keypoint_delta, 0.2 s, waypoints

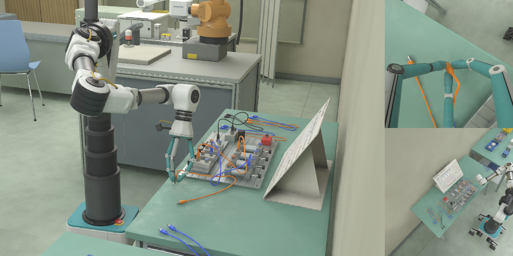R -40 745 1461, -11 94 -33, 31 35 89, 10, tips 0 -12 199, 10 5 199, -10 5 199. Base. Camera 787, 1 36 93, 100 -3 0

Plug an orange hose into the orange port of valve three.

R509446518504503509498497492t500504499i493497498m507497498 B499500500
